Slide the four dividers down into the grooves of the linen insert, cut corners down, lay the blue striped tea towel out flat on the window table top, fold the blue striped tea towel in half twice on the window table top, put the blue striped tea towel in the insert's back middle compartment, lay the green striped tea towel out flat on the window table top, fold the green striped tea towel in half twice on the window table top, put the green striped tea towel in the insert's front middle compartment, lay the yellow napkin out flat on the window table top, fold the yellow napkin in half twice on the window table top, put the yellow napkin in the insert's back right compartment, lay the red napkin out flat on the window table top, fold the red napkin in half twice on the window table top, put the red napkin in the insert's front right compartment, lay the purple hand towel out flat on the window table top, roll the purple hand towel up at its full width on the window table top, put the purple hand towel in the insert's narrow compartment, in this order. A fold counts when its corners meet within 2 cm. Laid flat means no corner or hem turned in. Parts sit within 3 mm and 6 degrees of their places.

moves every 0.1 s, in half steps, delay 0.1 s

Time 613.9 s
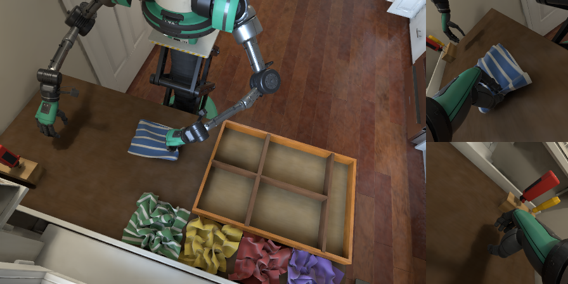C561 R367740393499600499469499405051t515509625i520586627m505563617r488567617l473574609e379694502 L485751385500600501595501468000t517464625i522449626m507450626r488453622l472451609e572692425

Rt500479497i495518497m501480460r502473454l506463460
Ri497510497m501492476r502487465l503480457
Rm500498491l501496475
Rm500500495l500501490
Rt501499500r500500498l501500498
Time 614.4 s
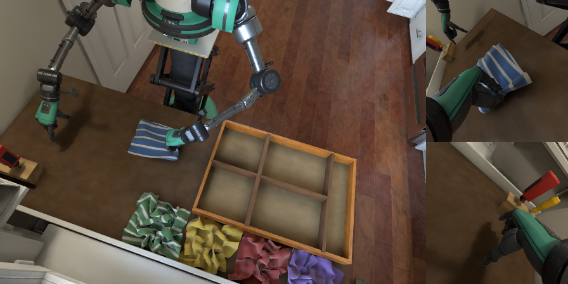C561 R367740393499600499469499405071t515488623i515605624m506543577r490539571l479538563e379694502 L485751385500600501595501468000t517464625i522449626m507450626r488453622l472451609e572692425

Rt502499500r500500498l500500498
Rr500500498
Rr500500498
Rt499500500r500500498l500501499
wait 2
Rt499500500r500501499
hold
R504498501500498500500t500508502i500489502
R512498503500494500500t500514502i500484502
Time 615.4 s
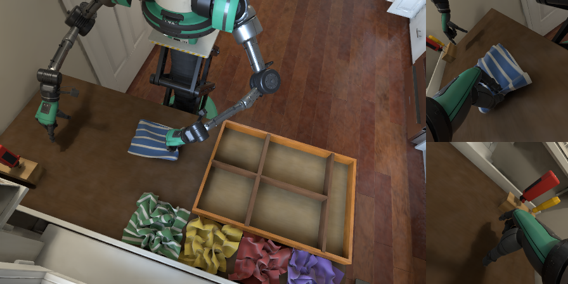C561 R367740393499600499469499405072t515487623i515605624m506544575r490540566l479539560e379694502 L485751385500600501595501468000t517464625i522449626m507450626r488453622l472451609e572692425

R521500506500488500500t500514501i500484501
R531500509500482500500i500488500
R539500509500476500500i500489500
R544500513500472500500t500503499i500488500
R550500514500470500500t500509500i500488500
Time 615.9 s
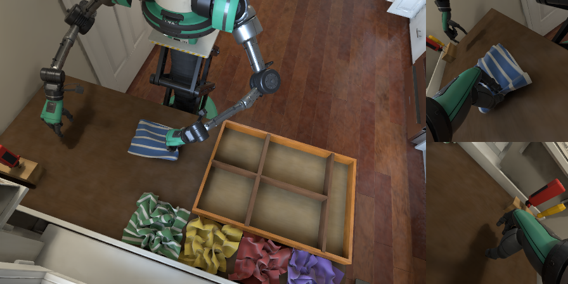C561 R374740395499600499484499401043t515504624i515581626m506544575r490540566l479539560e378693505 L485751385500600501595501468000t517464625i522449626m507450626r488453622l472451609e572692425

R552500515501470498500t500512500i500495500
R552502513501468498500t500510500i500495500
R551502512500468500500t500510500i500497500
R551502512500468500500t500500499
R551500512501468498500t501510498i501488497m500500498r500500498l500500498
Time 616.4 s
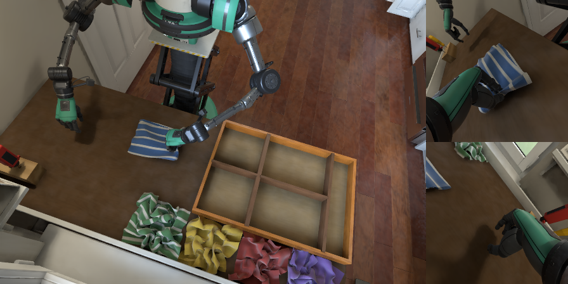C561 R386740398499600499509499400025t515517625i515571626m506543575r490540566l479539560e377692507 L485751385500600501595501468000t517464625i522449626m507450626r488453622l472451609e572692425

R551500512501468498500t500503500i500499500m500500499r499500500l500500499
R551500512500470500500t500503501
R549500512500470500500t500503500i500499500
R548500514500468500500t500501500i500502500m500500501l500500501
R550502514501468498500r501500500
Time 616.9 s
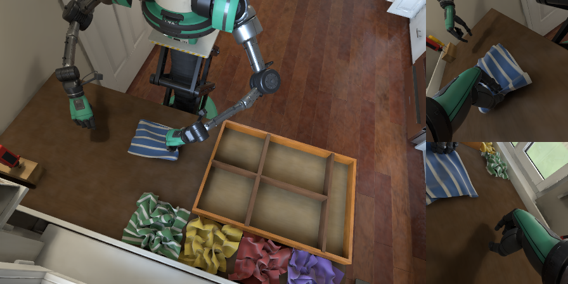C561 R399741402500600499536499407018t515523624i516568625m506543574r490540566l478539559e376691507 L485751385500600501595501468000t517464625i522449626m507450626r488453622l472451609e572692425

R551500512501468498500
R551500512500468500500
R552500515500470500500i499501500
R553504517501470498500
R555504518501468498500
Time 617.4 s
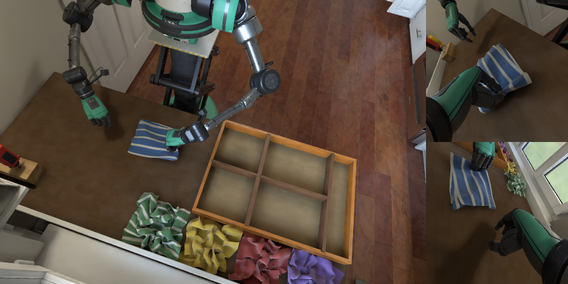C561 R414741406500600499563499422018t515523624i515570625m506543574r491540566l478539560e377692504 L485751385500600501595501468000t517464625i522449626m507450626r488453622l472451609e572692425

R555504518500468500500
R557504520500468500500
R556504522500470500500
R554504524501470498500
R552502521501468498500
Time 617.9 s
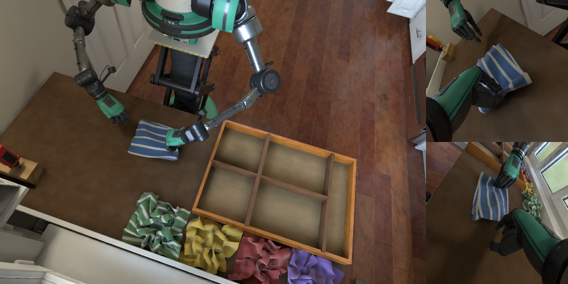C561 R428743411500600499582499443018t515523624i515570625m506543574r491540566l478539560e379695501 L485751385500600501595501468000t517464625i522449626m507450626r488453622l472451609e572692425

R554502522500468500500
R553506519500470500500
R545512517500476500500
R534518514501482498500
R516522511501490498500
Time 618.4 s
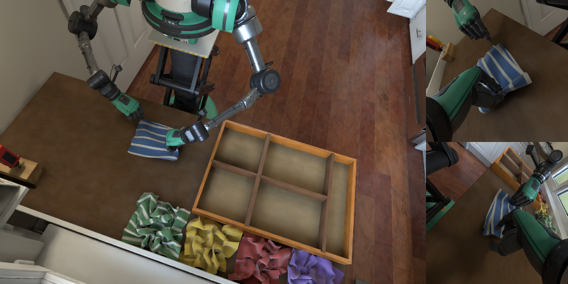C561 R440744416501600499593499464018t515523624i515570625m506543574r491540566l478539560e382697497 L485751385500600501595501468000t517464625i522449626m507450626r488453622l472451609e572692425

R505520505
R499512502
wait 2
R500500500
hold
R500504500
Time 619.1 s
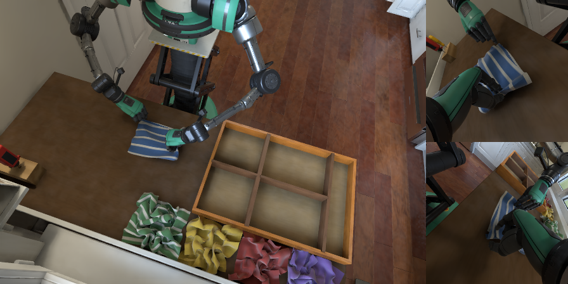C561 R442748417501600499595498468018t515523624i515570625m506543574r491540566l478539560e383698497 L485751385500600501595501468000t517464625i522449626m507450626r488453622l472451609e572692425

R498516499499500502500
R496528501
R498532501
R498526501501500502500
R500514500
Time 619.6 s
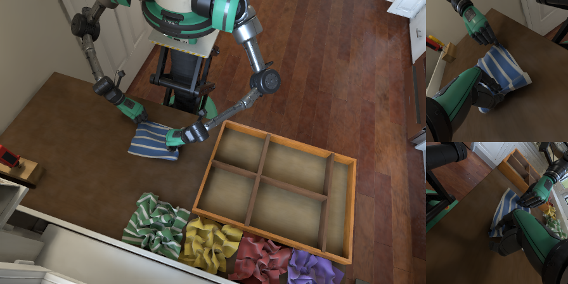C561 R441753417501600499595499468018t515523624i515570625m506543574r491540566l478539560e384699498 L485751385500600501595501468000t517464625i522449626m507450626r488453622l472451609e572692425

hold
R500500500
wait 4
R500502500
hold
hold
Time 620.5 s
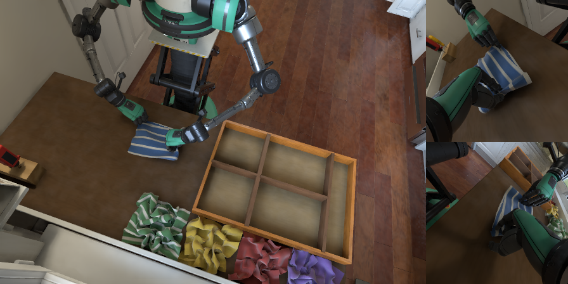C561 R441755417500600500595500469018t515523624i515570625m506543574r491540566l478539560e384700497 L485751385500600501595501468000t517464625i522449626m507450626r488453622l472451609e572692425

Rt500501500i500499500
Rt500505500i500496500
Ri500496500
Rt500504500i500495500
Rt499504500i500495500
Rt499504500i500495500
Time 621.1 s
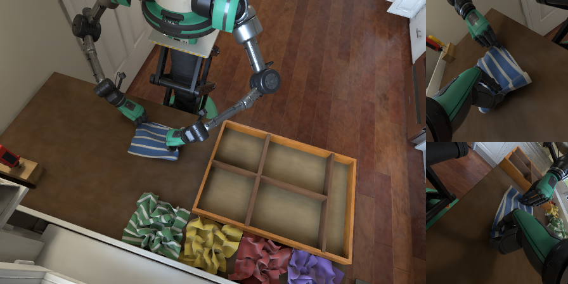C561 R441755417500600500595500469011t516529624i515567626m506543574r491540566l478539560e384700497 L485751385500600501595501468000t517464625i522449626m507450626r488453622l472451609e572692425

Ri500494500
Rt500504500i500494500
Rt500504500i501493500
Rt500504500i501493499
Rt500504500i501492499
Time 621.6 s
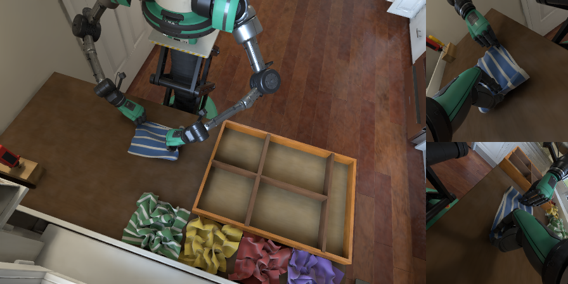C561 R441755417500600500595500469002t515535624i516559626m506543574r491540566l478539560e384700497 L485751385500600501595501468000t517464625i522449626m507450626r488453622l472451609e572692425

Rt500504500i501493499
Rt500504500i501494500
Rt500505500i501494499
R500502500t500505500i501494499
Rt500506499i501494498
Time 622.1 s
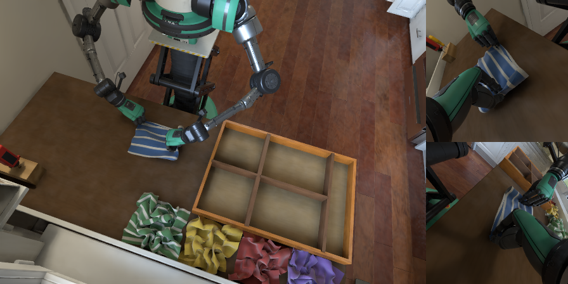C561 R441755417499600500595500469000t515540625i517552626m506543574r491540566l478539560e384700497 L485751385500600501595501468000t517464625i522449626m507450626r488453622l472451609e572692425

Rt500506500
Rt500506499
Ri500497499
Rt501510497i501493498m500500499r500500499l501500499
Rt502514495i502488495m500500497r500500497l501500497
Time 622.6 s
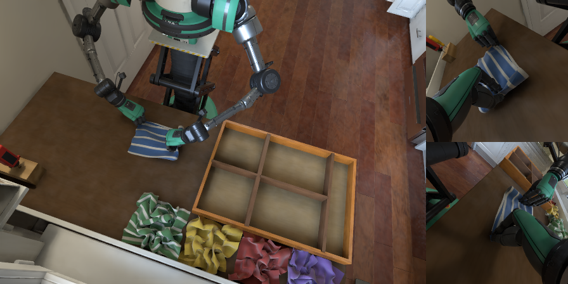C561 R441755417499600500595500469000t514541626i517549625m506543574r491540566l478539560e384700497 L485751385500600501595501468000t517464625i522449626m507450626r488453622l472451609e572692425

Rt502515495
Rm500500497r500500497l501500497
R500502500m500500497r499500497
Rm500500497l500500498
Rm500500497r500500497l500500498
Rm500500497l500500498
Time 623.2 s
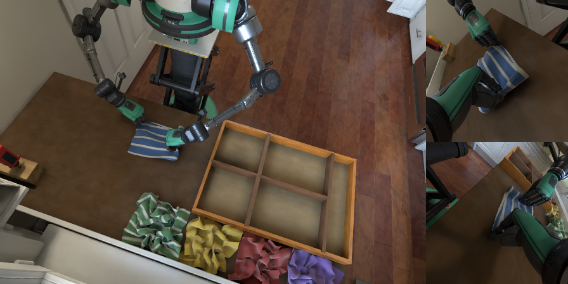C561 R441755417499600500595500469000t514542625i517549625m506543569r490540561l479539555e385700497 L485751385500600501595501468000t517464625i522449626m507450626r488453622l472451609e572692425

Rm500500497r500501497l500501498
Rm500500497l500501498
Rm501500497
Rm500501498r500501498l500501499
Rl500501499
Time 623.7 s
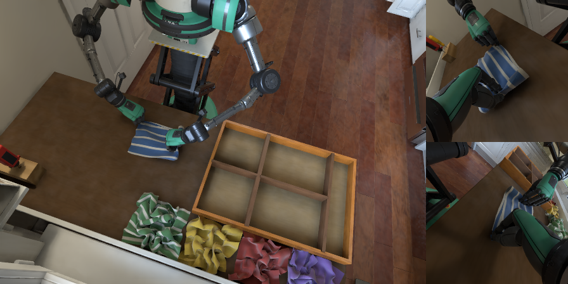C561 R441755417499600500595500469000t514542625i517549625m506544564r490541558l479540552e385700497 L485751385500600501595501468000t517464625i522449626m507450626r488453622l472451609e572692425

Rm500501499r500501499
Rr499502499l500501499
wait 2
Rt503520493i504482492m500500501r500500501l501499501
Rt504530487i506472485
Rt505535483i507467481
R500500500i507468480
Ri506473482r500500499l500501499
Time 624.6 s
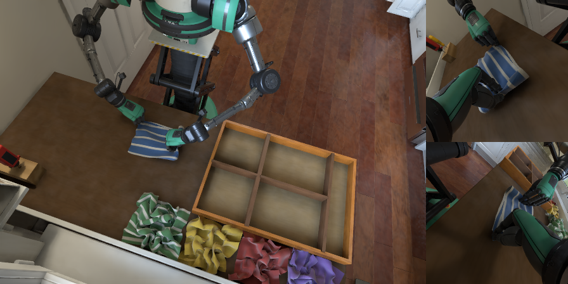C561 R441755417499600500595501469000t508546624i518544623m506545563r490543557l478541552e385700497 L485751385500600501595501468000t517464625i522449626m507450626r488453622l472451609e572692425

Ri504481487m500499500
Rt510525487i504483488
hold
Rm500499500
hold
R500498500
R501490502
R501480504
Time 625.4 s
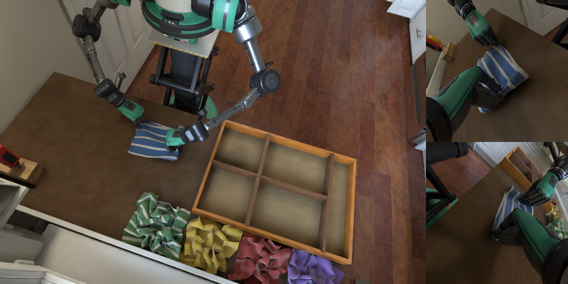C561 R441755417500600500595500469000t508552621i519536619m506546563r490543556l478542551e384700497 L485751385500600501595501468000t517464625i522449626m507450626r488453622l472451609e572692425

R500470506
R502462507
R504460507
R505460505t507492504i497514506
R503468505t507491503m500498505r500499504l501498504
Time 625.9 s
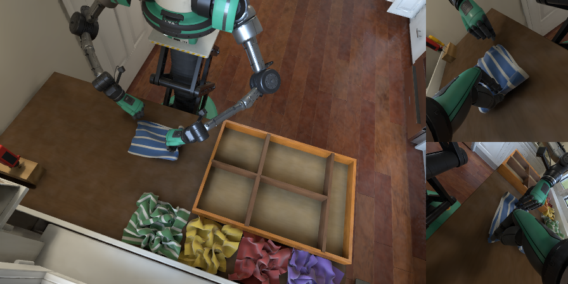C561 R442747419499600500595500468000t508552621i519537620m506546563r490543556l478542551e382698498 L485751385500600501595501468000t517464625i522449626m507450626r488453622l472451609e572692425

R501476502m500497507r500498506l501498506
R499488502m500498508r500498507l501498506
Rm500499506r500499505l500499504
Rm500500504r500500503l500499503
Rm500500503r500500502
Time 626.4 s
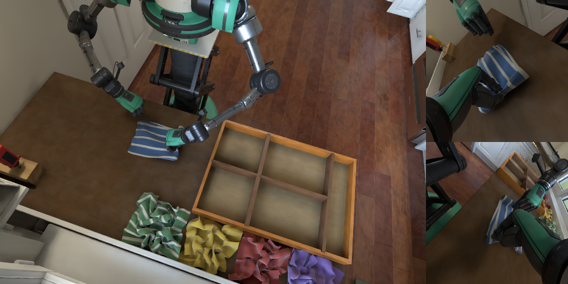C561 R442742419499600500595500468000t508549622i518542622m506543572r490540564l479539558e381697498 L485751385500600501595501468000t517464625i522449626m507450626r488453622l472451609e572692425

hold
Rr500500501
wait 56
R499506498499500498500t507493503i498510503
R495512495497500495500t506485504i497518505
R491520493498500493500t506480503i497526504
R491524493498500491500t505478501i497526502
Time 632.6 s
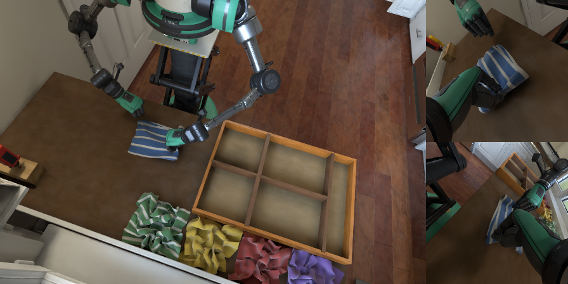C561 R442744419501600499595499469000t508545623i518545624m506543574r490540566l479539559e381697498 L485751385500600501595501468000t517464625i522449626m507450626r488453622l472451609e572692425

R493528494498500493500t504483500i499519500
R497530495t502490500i500509499
R498530499i500503499
R500528500
R500524500
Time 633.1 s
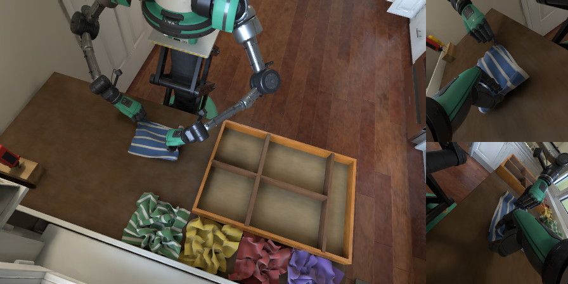C561 R440751417505600498595494469022t515521625i515573626m506543574r490540566l479539559e383698499 L485751385500600501595501468000t517464625i522449626m507450626r488453622l472451609e572692425

R500516500
R500508500
hold
hold
hold
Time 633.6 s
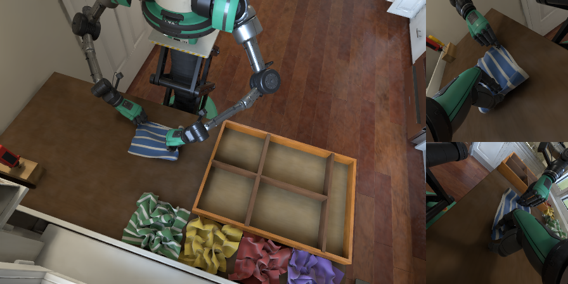C561 R440755417505600498595494469023t515520625i515573625m506543574r490540566l479539559e384699500 L485751385500600501595501468000t517464625i522449626m507450626r488453622l472451609e572692425

hold
hold
R500502500
R500504500
R500506500
R500506500
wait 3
Rt500507500i500495500
hold
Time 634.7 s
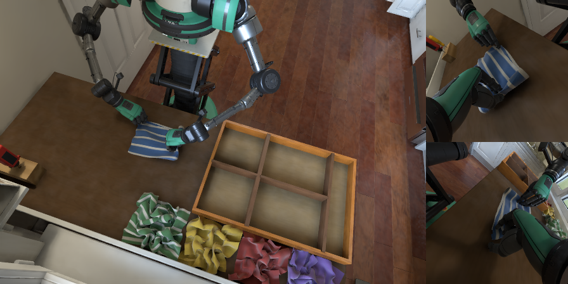C561 R440755417505600498595495469023t515520625i515573625m506543574r490540566l479539559e384699499 L485751385500600501595501468000t517464625i522449626m507450626r488453622l472451609e572692425

Ri500495500
R502504501t500507499i500495500
Rt500507499i500495500
Rt500506500i500495500
Rt500504500i500495500
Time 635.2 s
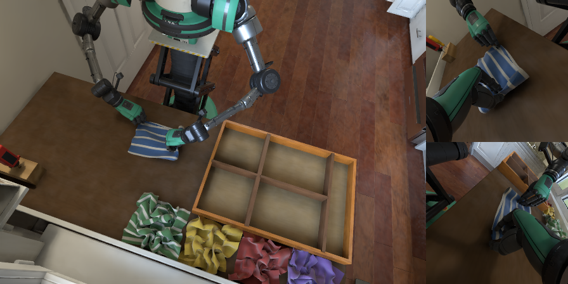C561 R440755417505600498595495469014t515526624i515566626m506543574r490540566l479539559e384699499 L485751385500600501595501468000t517464625i522449626m507450626r488453622l472451609e572692425

Rt500505500i500494500
Rt500506500i501494500
Rt500506500i501493500
Rt500507499i501493499
Rt500507499i501492499
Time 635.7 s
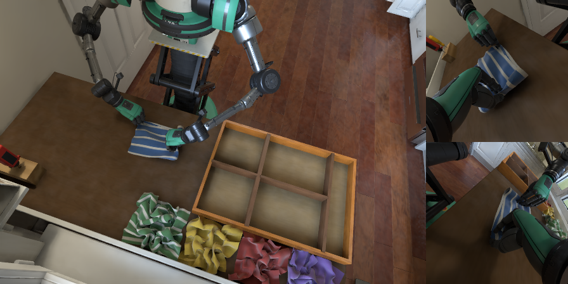C561 R440755417505600498595494469006t515530625i516559626m506543574r490540566l479539559e384699499 L485751385500600501595501468000t517464625i522449626m507450626r488453622l472451609e572692425

Rt500506500i501492499
Rt500504500
Rt500505500i501492498
R499506502t500506500
Rt500507500
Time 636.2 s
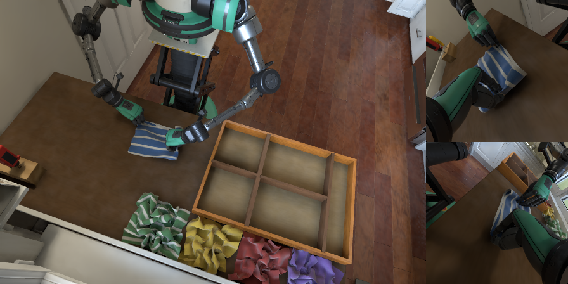C561 R441755417505600498595494469000t515538625i517551626m506543574r490540566l479539559e384699499 L485751385500600501595501468000t517464625i522449626m507450626r488453622l472451609e572692425

Rt500508499
R500506500i500499500
Rt501509497i501494498m500500499r500500499
R500504500t501512495i502489496m500500497r500500497l500500498
Rt501513495i502488496l501500497
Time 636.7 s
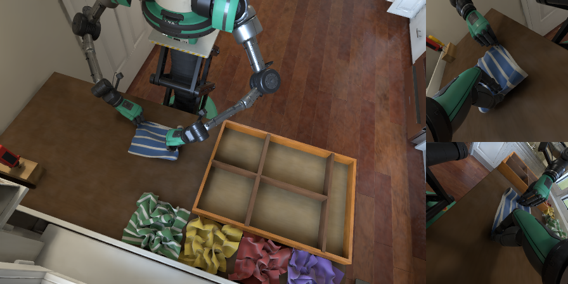C561 R440755417505600498595494469000t515541626i517550625m506543573r490540565l479539559e384699499 L485751385500600501595500468000t517464625i522449626m507450626r488453622l472451609e572692425

Rm500500497r500500497
Rt501514496i502489496m500500497r500500497l501501497
Rm500500497
Rm500500497r500500497l500500498
Ri500489495m500500497r500501497l500500498
Rm500500497l500500498
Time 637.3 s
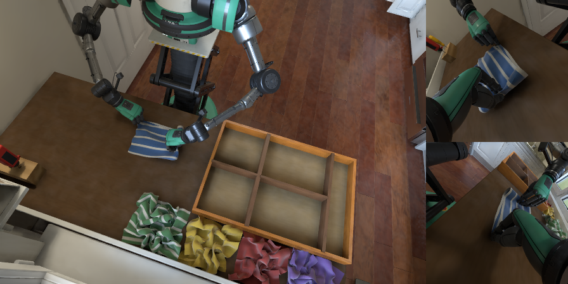C561 R440755417505600498595494469000t515541626i519548625m506543568r490540560l479540554e384699499 L485751385500600501595501468000t517464625i522449626m507450626r488453622l472451609e572692425

Rt501514495m500500497r500501498l500501498
Rm500501498r500501498
Rt503522492i504481491l500501500
Rt504532485i506471484l500501500
Rt505535483i507468481r499501500
Rr499501499l500501499
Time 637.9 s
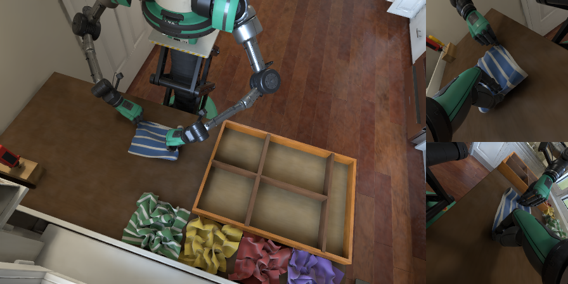C561 R440755417505600498595494469000t512543625i517548625m506544564r490542557l478541552e384699500 L485751385500600501595501468000t517464625i522449626m507450626r488453622l472451609e572692425

R500504500t507534483m500501499
hold
Rt510525487i504482487
Rt510523488i504482488
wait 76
R500490500
R499480502t509513494i502492495m500498502r500500502l500499501
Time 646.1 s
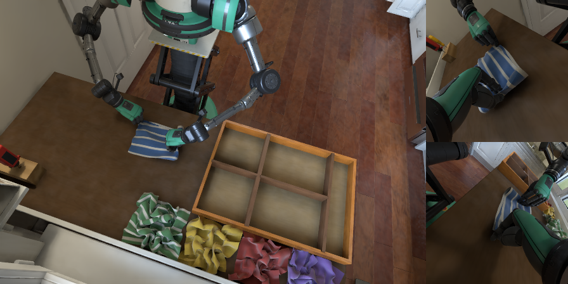C561 R440756417505600498595494469000t508553621i519536619m506546563r490543556l478542551e384700500 L485751385500600501595501468000t517464625i522449626m507450626r488453622l472451609e572692425

R497468503t507491501i498514504m500500504r500498506l500500503
R495464505501500502500t505481503i496527506m500496508r500498505l501498507
R497462503t504476504i496531506m500498509r500499507
R497464503501500502500t504475505i496528506m500499507
R499468504t506484503i498515502m500500502r500499503l500499502
